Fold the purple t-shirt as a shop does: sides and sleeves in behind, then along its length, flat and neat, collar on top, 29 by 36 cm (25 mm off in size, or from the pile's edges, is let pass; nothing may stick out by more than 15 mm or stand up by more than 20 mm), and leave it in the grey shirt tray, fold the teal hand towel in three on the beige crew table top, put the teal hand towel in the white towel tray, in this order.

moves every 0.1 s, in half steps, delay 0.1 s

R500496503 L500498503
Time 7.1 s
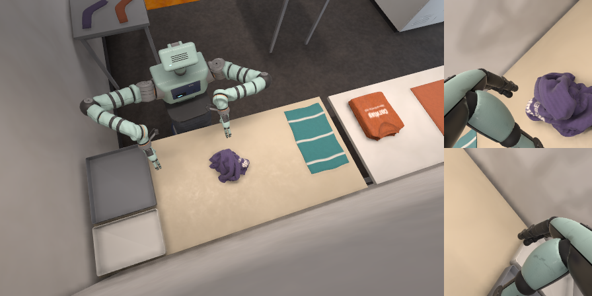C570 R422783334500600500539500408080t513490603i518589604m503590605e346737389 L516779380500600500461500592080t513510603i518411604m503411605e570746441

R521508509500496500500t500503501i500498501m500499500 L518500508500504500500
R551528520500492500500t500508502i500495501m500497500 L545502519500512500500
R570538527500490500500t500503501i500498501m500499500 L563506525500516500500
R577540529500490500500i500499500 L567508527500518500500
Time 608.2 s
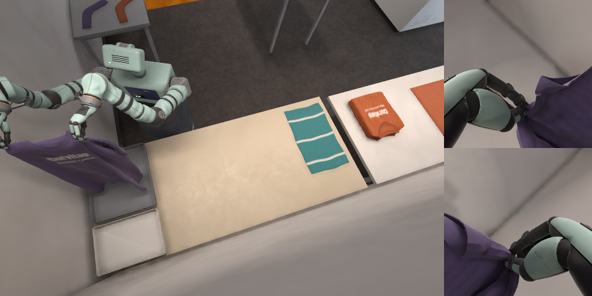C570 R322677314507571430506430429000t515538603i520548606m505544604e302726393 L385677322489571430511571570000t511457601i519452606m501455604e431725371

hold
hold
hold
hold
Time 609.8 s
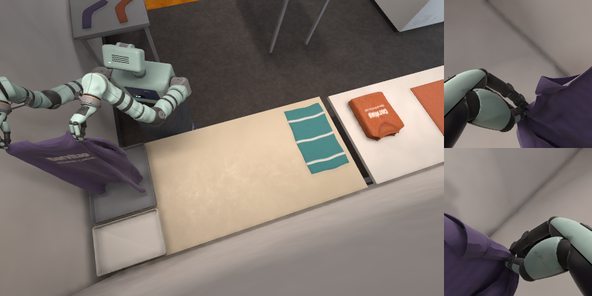C570 R322677314507571430506430429000t515538603i520548606m505544604e302726393 L385677322489571430511571570000t511457601i519452606m501455604e431725371

hold
hold
hold
hold
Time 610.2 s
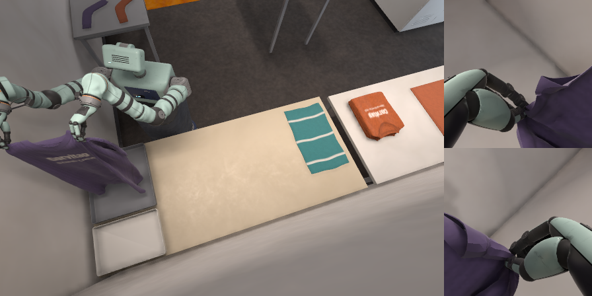C570 R322677314507571430506430429000t515538603i520548606m505544604e302726393 L385677322489571430511571570000t511457601i519452606m501455604e431725371

hold
hold
hold
hold
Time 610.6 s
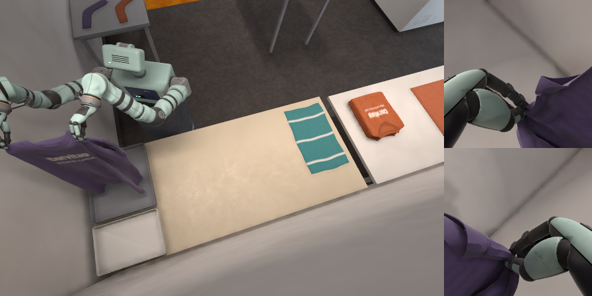C570 R322677314507571430506430429000t515538603i520548606m505544604e302726393 L385677322489571430511571570000t511457601i519452606m501455604e431725371

hold
hold
hold
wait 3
R511494509500502500500 L511496501500504500500
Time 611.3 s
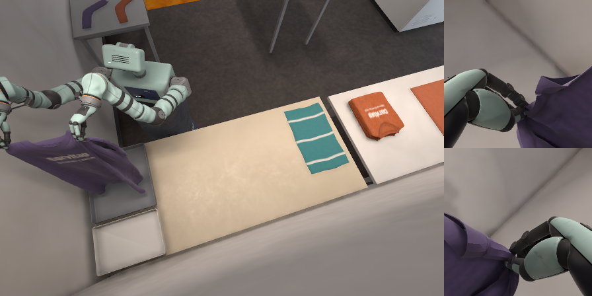C570 R322677314507571430506430429000t515538603i520548606m505544604e302726393 L385677322489571430511571570000t511457601i519452606m501455604e431725371

R517492517500506500500 L519494497500508500500
R521492519498508501500 L523492496500510500500
R523494517498506501500 L525492495500510500500
R521494519500506500500 L523494493500510500500
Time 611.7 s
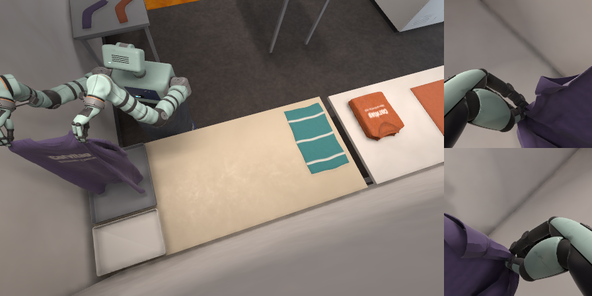C570 R325677317503571429503429429000t515538603i520548606m505544604e302726393 L388677320485571431516571569000t511457601i519453605m501455604e435726370

R521494519500506500500 L525494492500510500500
R524494519500506500500 L525494492500510500500
R526494518501506502500 L525494492498512501500
R528492518501506502500 L528494489498510501500
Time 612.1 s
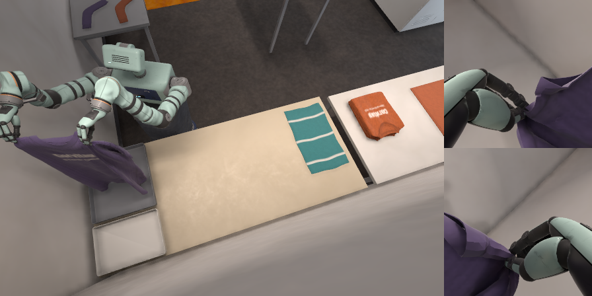C570 R329676321499571429500429429000t515538603i520548606m505544604e304725393 L393676318479571432521571567000t511457601i519453606m501455604e440727368

R531492518500506500500 L528496489500510500500
R533494520500506500500 L528496489500510500500
R533496520500506500500 L528494489500510500500
R531494518500506500500 L528494487500510500500
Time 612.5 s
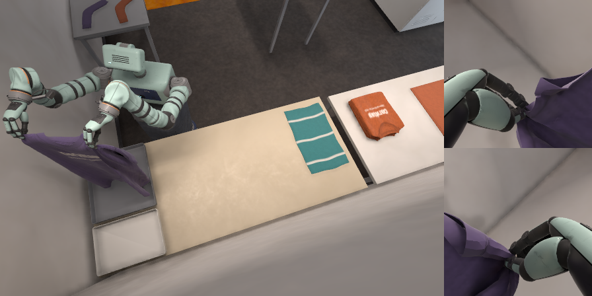C570 R337675324496571430496430429000t515538603i520548606m505544604e306723393 L399675314473571435527571565000t511457601i519453605m501455604e444728367

R533494520500506500500 L528496487500510500500
R535496520500506500500 L530496485500510500500
R537496518500506500500 L531496484500510500500
R538494517500506500500 L530496485498510501500
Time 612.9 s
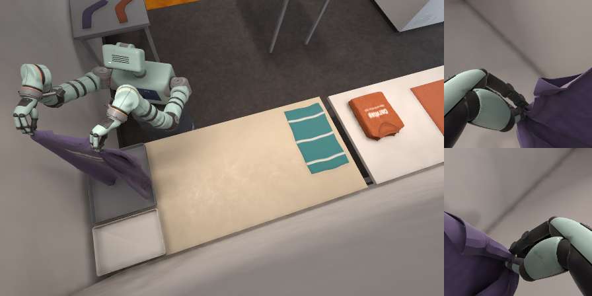C570 R343675328493571430493429429000t515538603i520548606m505544604e310721392 L405675310469571437532570564000t511457601i519453605m501455604e448728367

R541496517500506500500 L530496485498510501500
R543496519500506500500 L531496484500510500500
R544496518500506500500 L530496482500510500500
R547496518500506500500 L530496482500510500500
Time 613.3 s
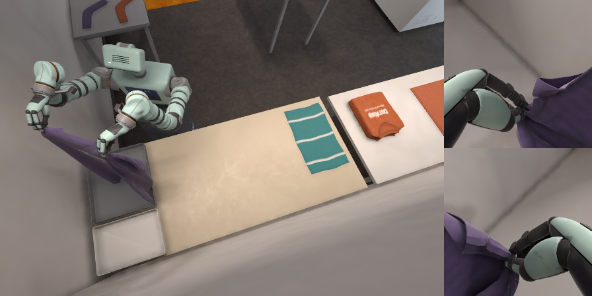C570 R354675331489571430489429430000t515538603i520548606m505544604e316718392 L412675305463571440537571560000t511457601i519453605m501455604e452728367

R547496518500506500500 L533496483500508500500
R548496517500506500500 L531496481498510501500i497523488
R551496517500506500500 L531496481498510501500
R554498517500506500500 L531496481500510500500t506476485
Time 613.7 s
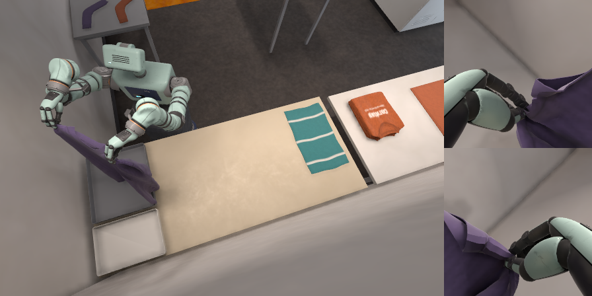C570 R365675334486571431486430430000t515538603i520548606m505544604e324715391 L419675300458571443541571557000t511457601i519453605m501455604e455726368

R550498515500504500500 L528496484500508500500
R529496512500502500500 L516496491
R507496508 Lm504511494
L495498504499500498500t506476484
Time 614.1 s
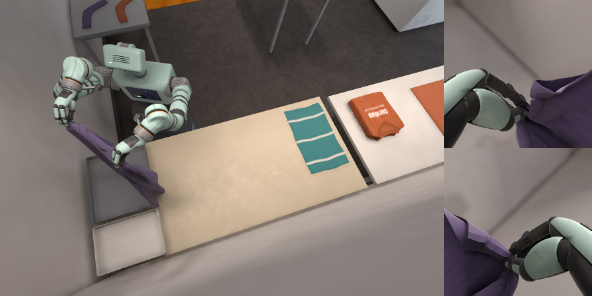C570 R371675336485571431485430431000t515538603i520548606m505544604e330713392 L422675298457571444543571556000t512457601i520453606m505454605e457724369

L494498505m502512494
hold
Lt504476484
R498498504
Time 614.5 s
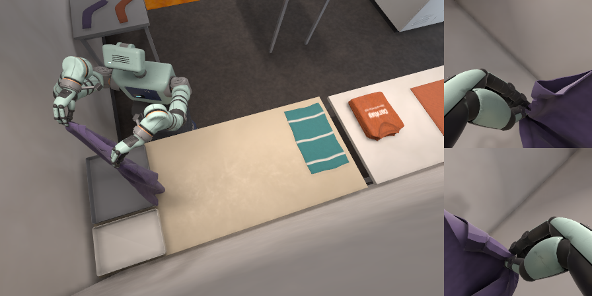C570 R370675336485571431485430431000t515538603i520548606m505544604e330713392 L422675298457571444543571556000t514457601i520453606m507454605e457724369

R495500504
hold
L498496504500500500500
hold
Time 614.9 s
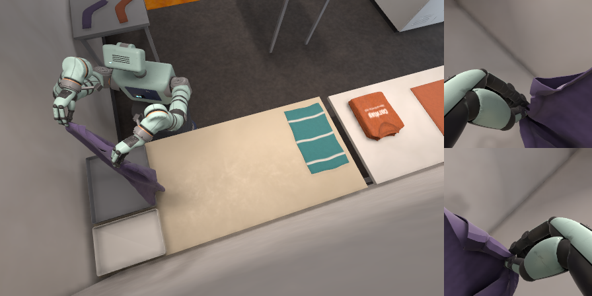C570 R370675335485571431485430431000t515538603i520548606m505544604e329713391 L422675298457571444543571556000t513457601i520453606m507454605e457724369

hold
hold
hold
B499501500
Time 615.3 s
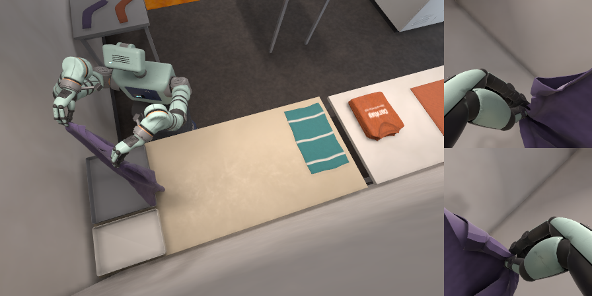C570 R370675336485571431485430431000t515538603i520548606m505544604e329713391 L422675298457571444543571556000t513457601i520452606m507454605e457724369

B497504499
B494509498
B491513497
B489517496
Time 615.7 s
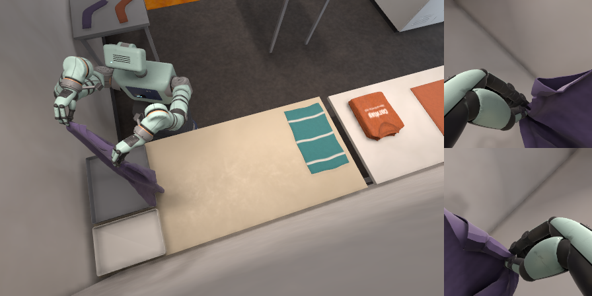C570 R372675337485571432484430431000t515538603i520548606m505544604e333713394 L424675300457571444544571556000t513457601i520451606m507454605e460724370

B486520496
B483524495
L501498504 B481528494
B478532493
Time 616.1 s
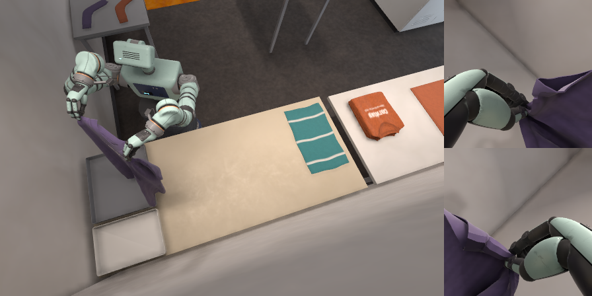C570 R383675345483571432483430431000t515538603i520548606m505544604e343713401 L435675306456571445545571555000t513457601i520451606m507454605e470724375

B476535493
B474538492
B472541491
Li496526486 B469544490
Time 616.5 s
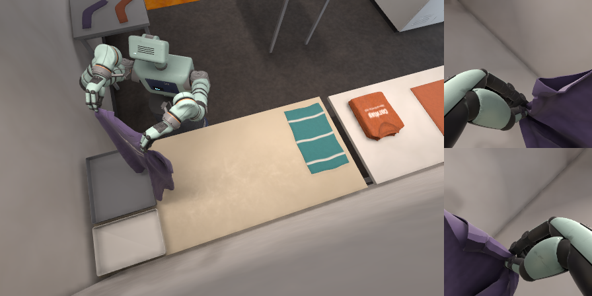C570 R400675355482571432481430431000t515538603i520548606m505544604e360713411 L450675315454571446546571554000t513457601i520451606m507454605e487724382

B467547490
B466549490
B465551489
B464554488
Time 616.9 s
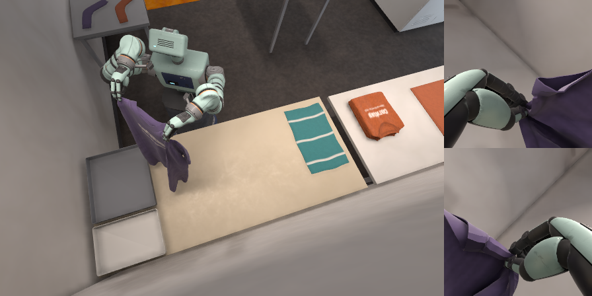C570 R418675366480571433479430432000t515538603i520548606m505544604e382713424 L467675324452571448548571552000t513457601i520451607m507454605e508724392

B463556488
B461557488
B460558488
B460558487
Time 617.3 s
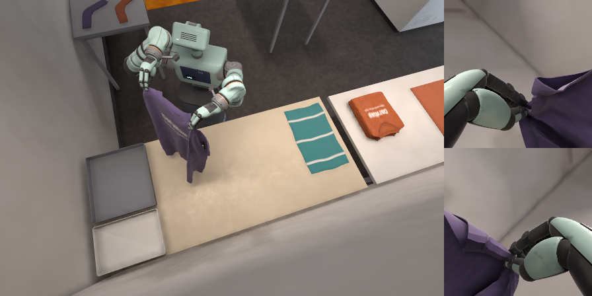C570 R446675380477571434476430433000t515538603i519548606m505544604e409713438 L493675336450571450550571550000t513457601i519450607m507455605e533724401

B460559487
B459560487
B459561487
B459560487
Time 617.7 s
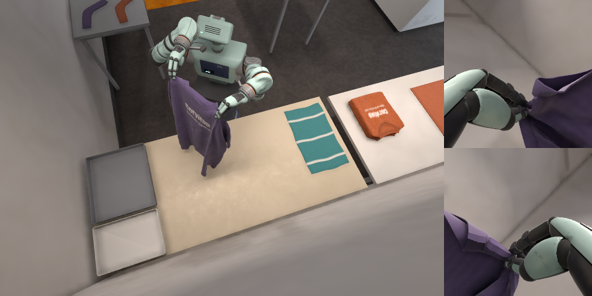C570 R471675392474571435473430434000t515538603i519548606m505544604e437713452 L517675347448571452552571548000t514457602i519450607m507455605e559724410

R503496503 B459559488
B460559488
B461558487
B462556488
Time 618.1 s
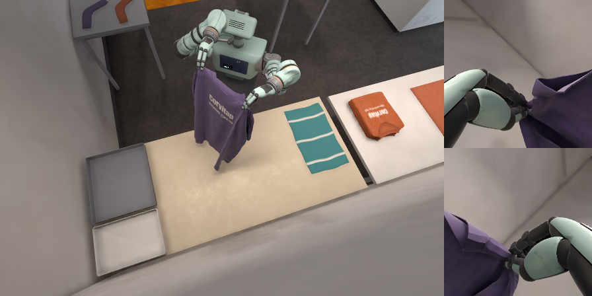C570 R498675403471571436471430435000t515538603i519548606m505544604e466713465 L541675356446571454554571546000t514457602i519450607m507455605e586724417

B463555488
B464553488
B465551489
B466549490
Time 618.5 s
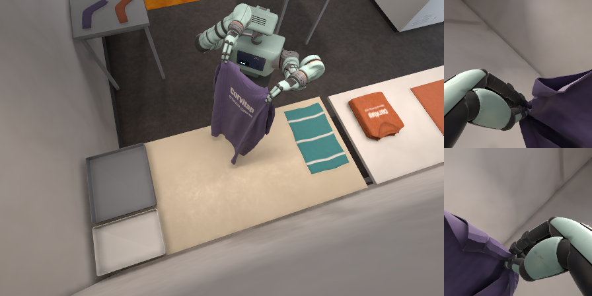C570 R521675412469571437469430436000t515538603i519548606m505544604e492713475 L563675364445571456555571544000t514457602i519450607m507455605e610724423

B468547490
B470544491
B472541491
B474538492
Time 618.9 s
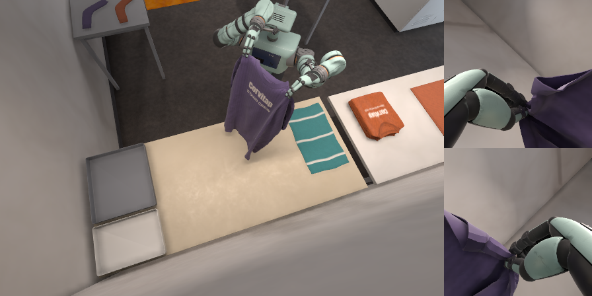C570 R539675418467571438467430437000t515538603i519548606m505544604e514713483 L579675369444571457556571543000t514457602i519450607m507455605e631724428

B476534493
B479530493
B481527494
B483524495
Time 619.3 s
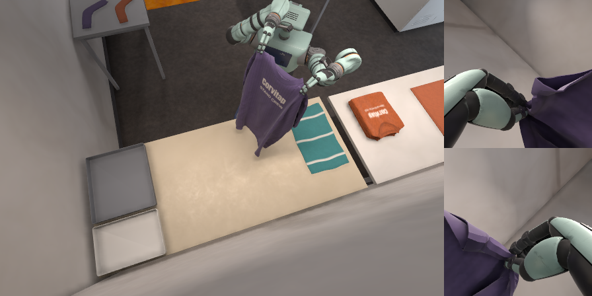C570 R553675423466571438466430438000t515538603i519548606m505544604e529713488 L592675373443571458557571541000t514457602i519450607m507455605e645724431

B486520495
B489516496
B492512498
B495508499
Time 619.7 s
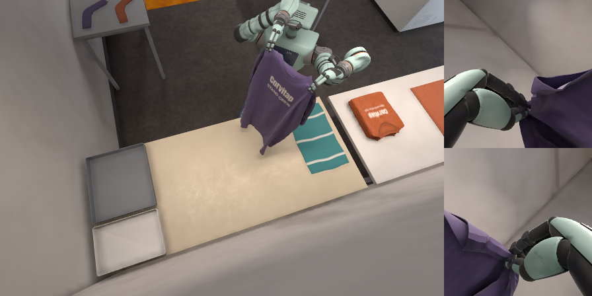C570 R561675426465571439465430438000t515538603i519548606m505544604e538713491 L600675375442571459557571541000t514457602i519450607m507455605e653724432

B498504499
hold
hold
hold
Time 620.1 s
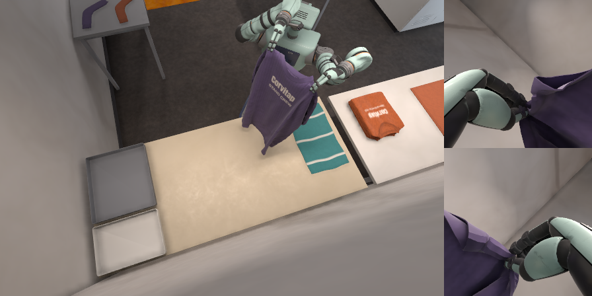C570 R561675425465571439465430438000t515538603i519548606m505544604e539713491 L600675374442571459558571541000t514457602i519450607m507455605e654724432

hold
hold
hold
hold
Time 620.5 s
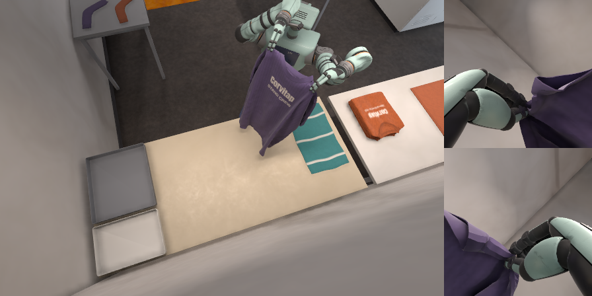C570 R562675426465571439465430438000t515538603i519548606m505544604e539713491 L600675375442571459558571541000t514457602i519450607m507455605e654724432

hold
hold
hold
hold
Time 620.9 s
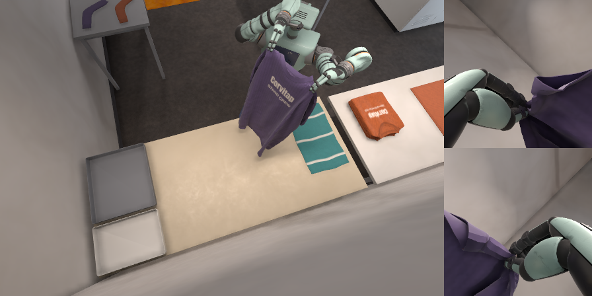C570 R561675426465571439465430438000t515538603i519548606m505544604e539713491 L600675375442571459558571541000t514457602i519450607m507455605e654724432

hold
hold
hold
hold
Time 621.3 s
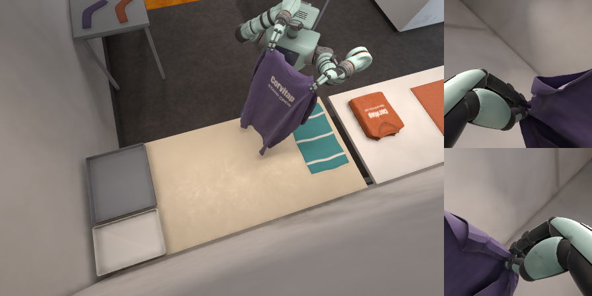C570 R561675426465571439465430438000t515538603i519548606m505544604e539713491 L600675375442571459558571541000t514457602i519450607m507455605e654724432

hold
hold
hold
hold
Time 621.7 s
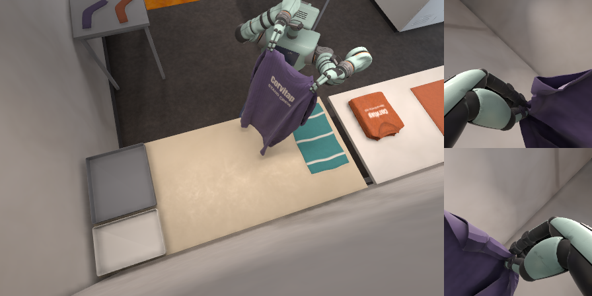C570 R561675426465571439465430438000t515538603i519548606m505544604e539713491 L600675375442571459558571541000t514457602i519450607m507455605e654724432

hold
hold
hold
hold
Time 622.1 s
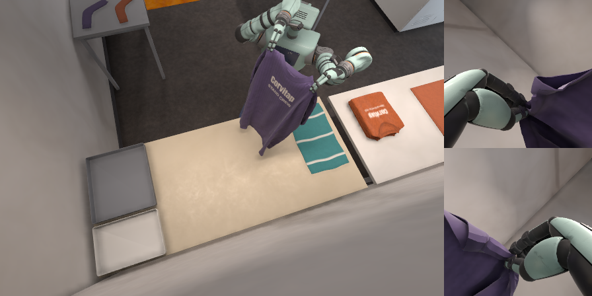C570 R561675426465571439465430438000t515538603i519548606m505544604e539713491 L600675375442571459558571541000t514457602i519450607m507455605e654724432

hold
hold
hold
hold
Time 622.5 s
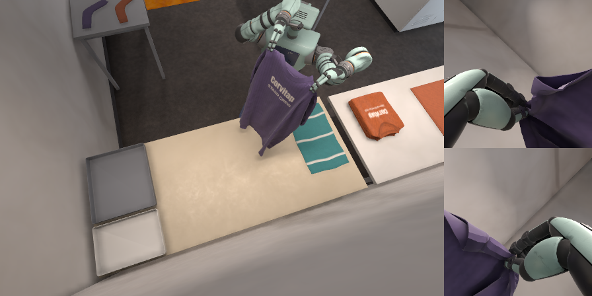C570 R561675426465571439465430438000t515538603i519548606m505544604e539713491 L600675375442571459558571541000t514457602i519450607m507455605e654724432

hold
hold
hold
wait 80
R511502498 L510502499
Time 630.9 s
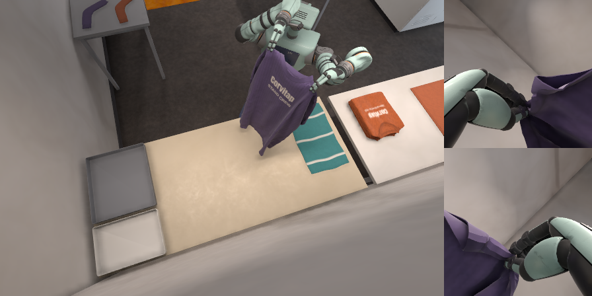C570 R561675426465571439465430438000t515538603i519548606m505544604e539713491 L600675375442571459558571541000t514457602i519450607m507456605e654724432

R523508493 L519508492500498500500
R526512491 L521510487500496500500
R524512488 L521512487
R519512489 L516512489500498500500
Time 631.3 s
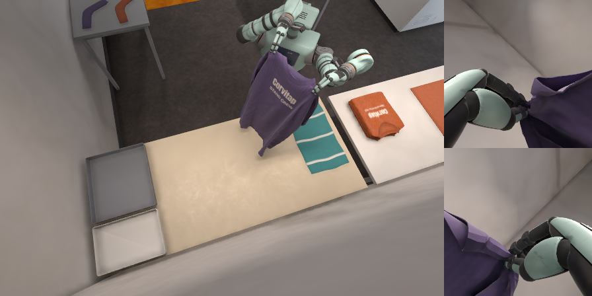C570 R566677423465571439465430438000t515538603i519548606m505544604e542714489 L604677372443571458557571542000t514457602i519450607m507456605e656727430

R515514493 L511512488500496500500
R512514492 L507514489
R511514491 L505514490500498500500
R508516491 L505516490500496500500
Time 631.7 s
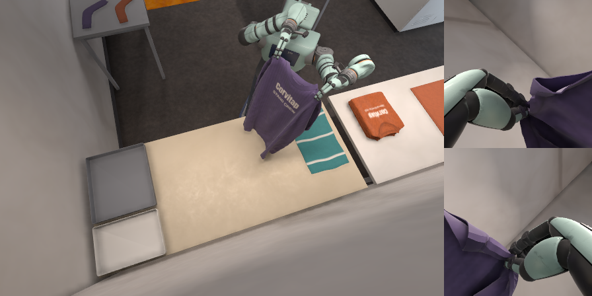C570 R570682420465571439465430438000t515538603i519548606m505544604e544716487 L606682368444571457556571543000t514457602i519450607m507456605e658730428

R506516492498502501500 L503516492
R508516493 L501516492499498498500
R506518495 L499516490499498498500
R503518495 L497518490500498500500
